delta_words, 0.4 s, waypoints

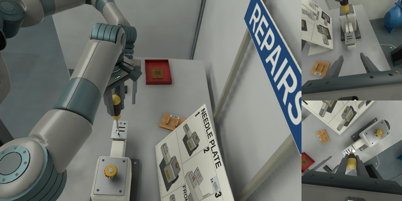R -85 603 493, 1 100 0, -71 1 -70, 29. L -77 740 644, -1 74 -67, -100 1 3, 70. Base. Camera 870, 3 75 66, 100 -4 0

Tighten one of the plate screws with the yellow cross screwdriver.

R up 2 near 1 close 29 L right 0 B500500500
